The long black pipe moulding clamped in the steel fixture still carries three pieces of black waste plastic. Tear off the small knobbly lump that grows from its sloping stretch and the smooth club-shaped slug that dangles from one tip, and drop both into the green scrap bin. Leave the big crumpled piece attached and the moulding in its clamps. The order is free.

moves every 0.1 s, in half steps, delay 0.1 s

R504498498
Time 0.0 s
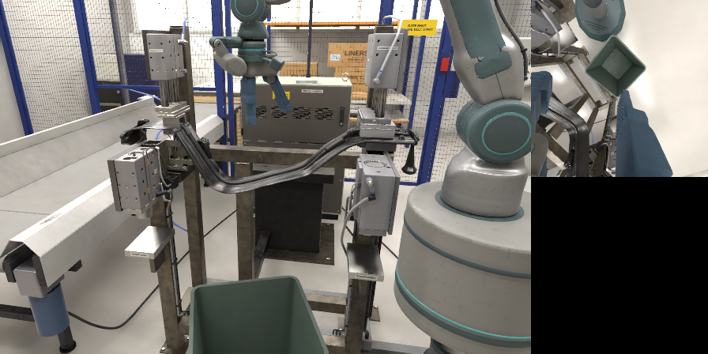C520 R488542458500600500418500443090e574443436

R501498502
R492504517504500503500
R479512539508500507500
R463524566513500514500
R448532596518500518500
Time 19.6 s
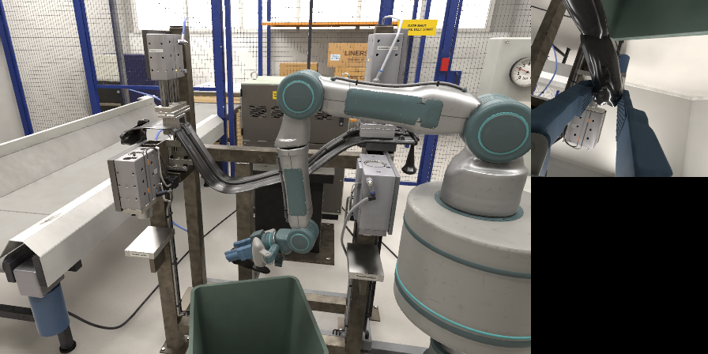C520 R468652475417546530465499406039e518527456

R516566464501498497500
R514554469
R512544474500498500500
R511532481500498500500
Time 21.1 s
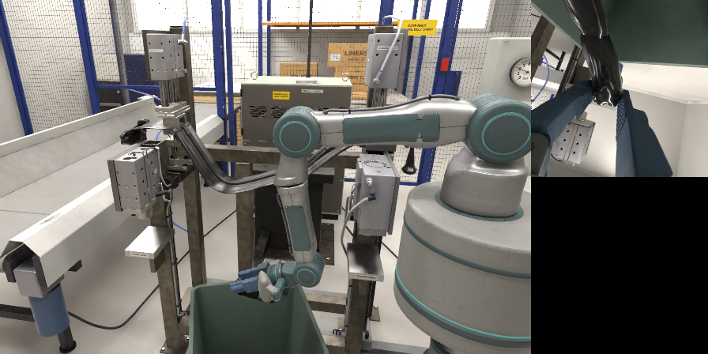C520 R471669467417547529467500406039e516544450

hold
R502496499500500500526
hold
hold
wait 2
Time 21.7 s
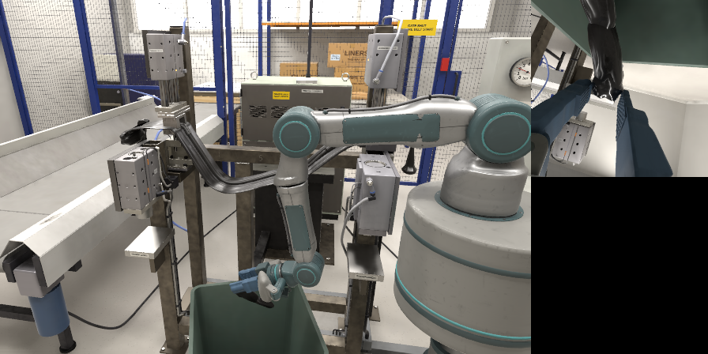C520 R471669467417547529467500406064e516544450

hold
hold
hold
hold
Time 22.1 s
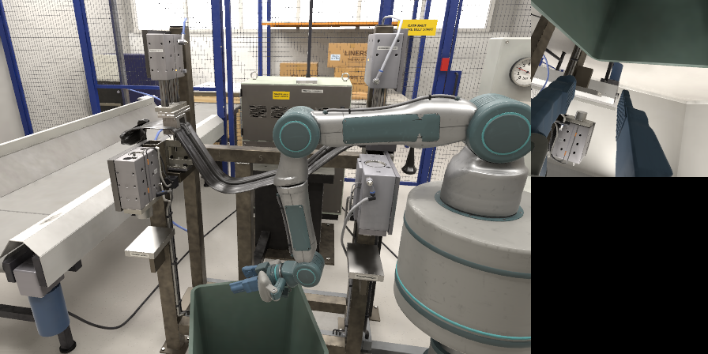C520 R471669467417547529467500406065e516544450

hold
hold
R503494501
R503486501e501490502
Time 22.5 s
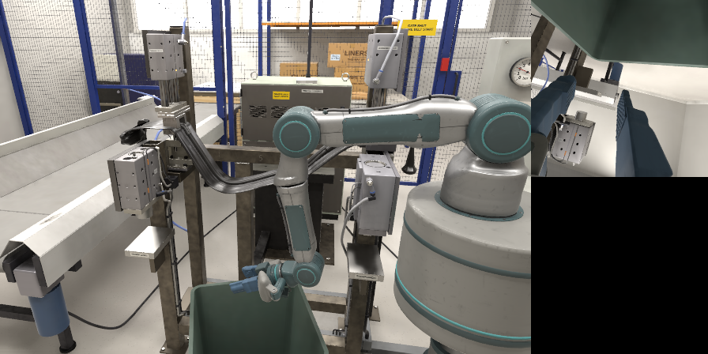C520 R471669467417547529467500406065e516544450

R502474499e501480502
R500464500e500470500
R502458499e500462500
R502446499e501452502
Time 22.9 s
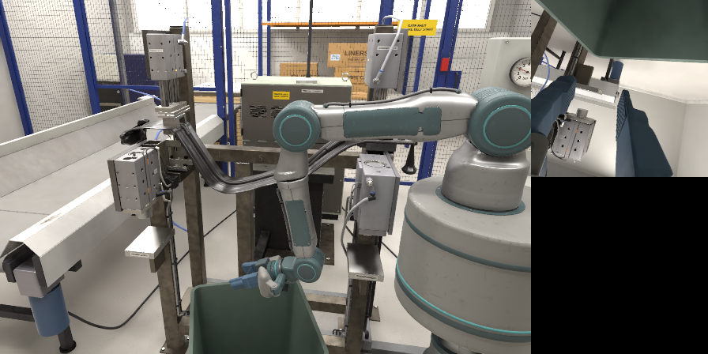C520 R471663467417547529467500406065e516537450

R502440499e501446502
R502446499e501450502
R503452501e501458502
R503452501e501458502
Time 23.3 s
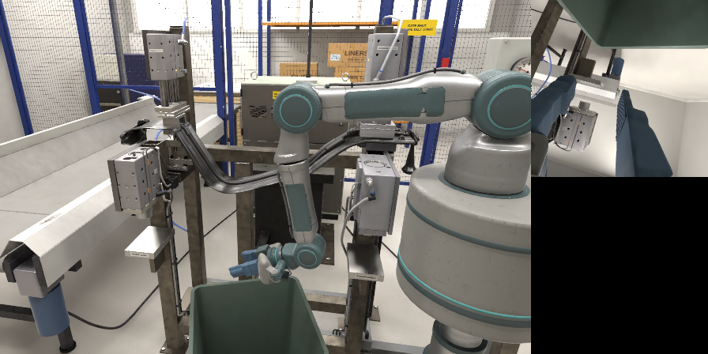C520 R471652467417547529467500406065e516526450

R502450499e501456502
R502452499e500456500
R502452499e500458500
R502454499e501460502
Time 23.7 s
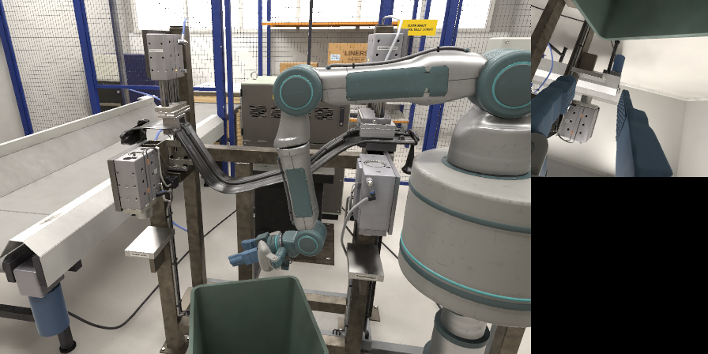C520 R471643467417547529467500406065e516516450

R502454499e501460502
R502454499e501460502
R502452499e501458502
R503450501e501456502
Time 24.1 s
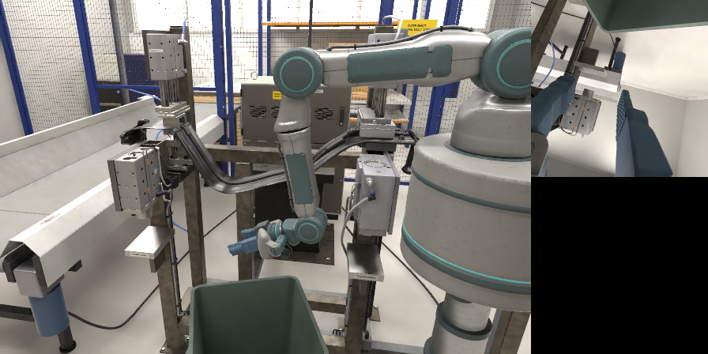C520 R471633467417547529467500406065e516507450

R503452501e501458502
R502450499e501456502
R502452499e500456500
R502454499e500460500
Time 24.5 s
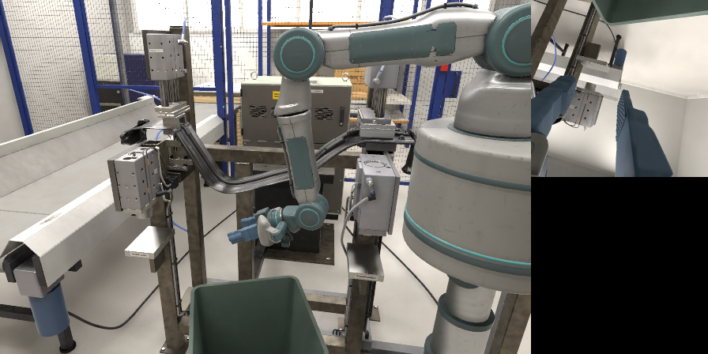C520 R471623467417547529467500406065e516497450

R504460500e501464502
R502458499e501462502
R502458499e501464502
R502466499e503470501
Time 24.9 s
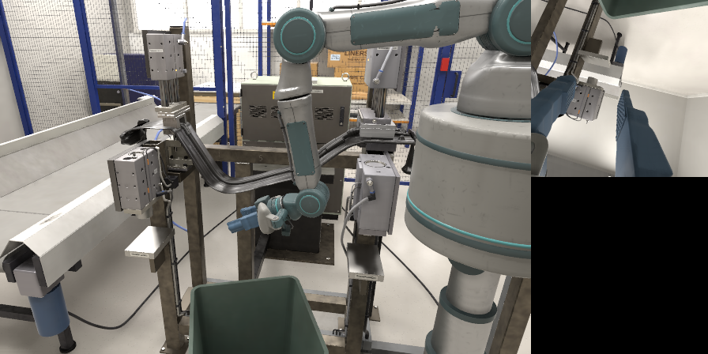C520 R471614467417547529467500406065e516489450

R504478500
R503488501
hold
R502494499
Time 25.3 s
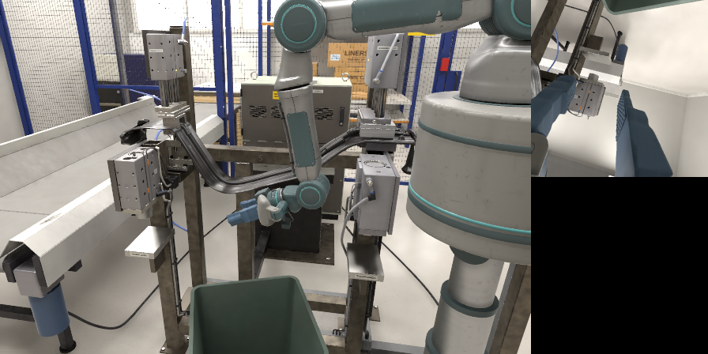C520 R471612467417547529467500406065e516487450

hold
hold
R510488502499500498500
R518482505497500495500
R526472508498500490500
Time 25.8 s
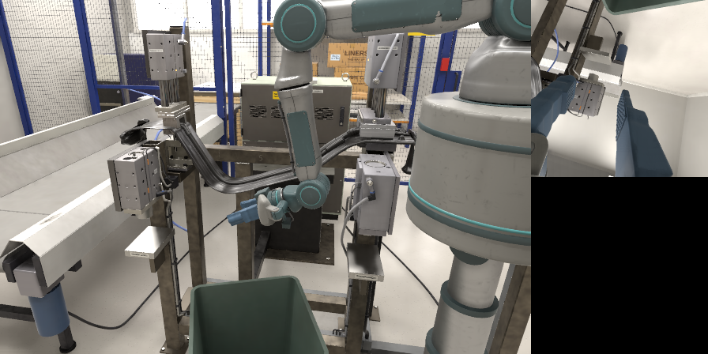C520 R472610467417548529467500406065e516484451

R536466510496502486497
R544456514494502483500
R555448518492504479500
R563440521491506476500
